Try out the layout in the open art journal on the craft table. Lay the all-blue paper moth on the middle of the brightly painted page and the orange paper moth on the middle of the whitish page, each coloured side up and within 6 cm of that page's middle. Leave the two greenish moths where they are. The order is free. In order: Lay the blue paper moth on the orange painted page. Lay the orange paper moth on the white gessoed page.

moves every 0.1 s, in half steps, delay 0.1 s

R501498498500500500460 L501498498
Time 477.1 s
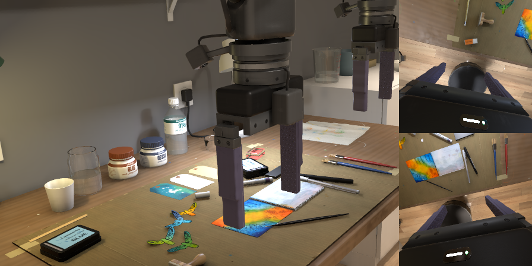C516 R580553481500600500567500575110e637460424 L513560384500600500566500575110e547455316

R484504497503502503460
R457514496508504507460
R429526492514504510500 L501500498
R407534490518506516460
R397534489520506518460
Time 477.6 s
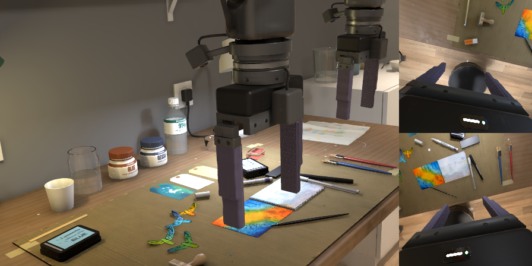C516 R569557480494600507569499573090e634460424 L513560384500600500566500575110e547455316

R393534488520506518460
R393536488522508519460
R395536490522508519460
R395534490520506518465
R395534490522508519500
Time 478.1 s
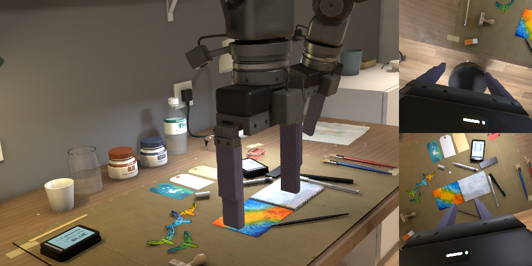C516 R536569477479594528574497567041e616465421 L513560384500600500566500575110e547455316

R395534490522508519500
R395534488522506519500
R395534490522506519500
R395532490521508521500
R396534493522508519500
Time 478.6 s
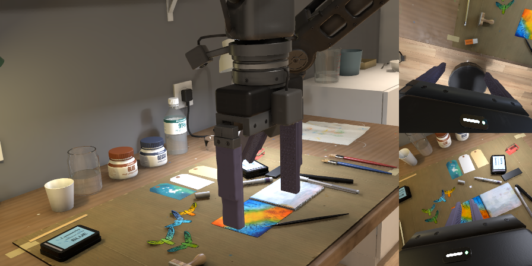C516 R510578475468584544579497561024e598474413 L513560384500600500566500575110e547455316

R397536495522506519500
R401542498520506518500
R405546504518506516500
R423548507515504513500
R451544513510502509500
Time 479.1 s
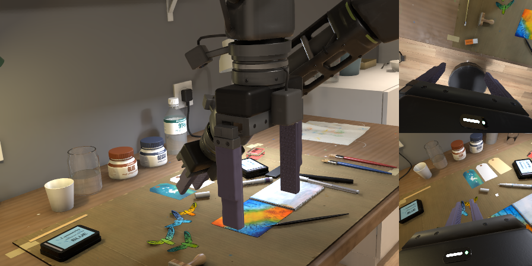C516 R482592475460569560583499556024e575504399 L513560384500600500566500575110e547454316

R476530512
R493514510
R498502506
R501500502
hold
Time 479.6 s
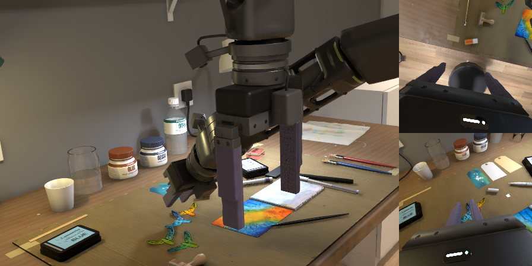C516 R478596477459567562583500556024e574512401 L513560384500600500566500575110e547454316

hold
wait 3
R504496499
hold
R504496499
hold
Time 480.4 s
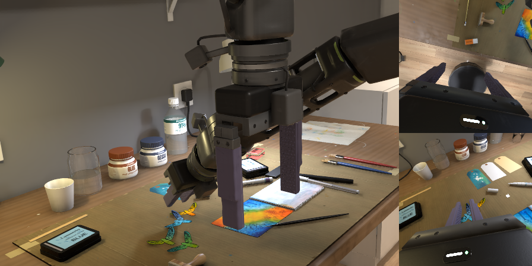C516 R478596477459567562583500556024e574512400 L513560384500600500566500575110e547455316

hold
R500514508
R497526516
R500528515
R500520508
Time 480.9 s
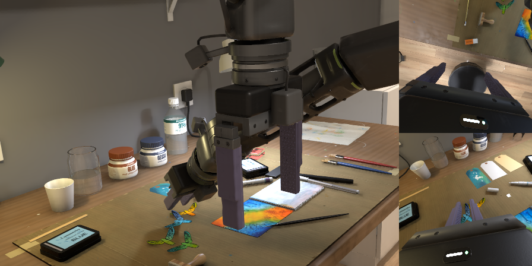C516 R478599478459567562583500555024e574516402 L513560384500600500566500575110e547455316

R499516502
R502514501
R502506499
R502502499
hold
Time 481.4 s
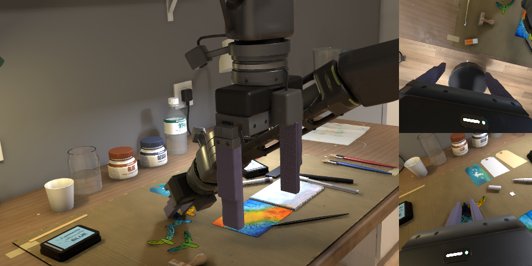C516 R478604480459567562583500556024e574521404 L513560384500600500566500575110e547454316

hold
R502498499500502500497
hold
hold
R502498501500500500496
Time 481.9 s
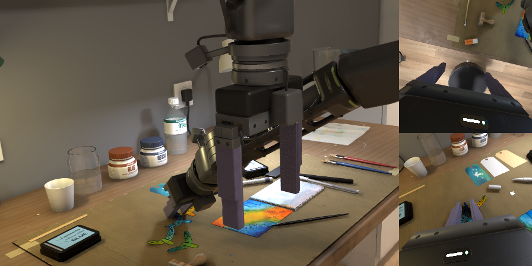C516 R477604479459567562584500555024e574522404 L513560384500600500566500575110e547455316

R502498501500500500509
R502498499499500502497
hold
R504498499500500500497
hold
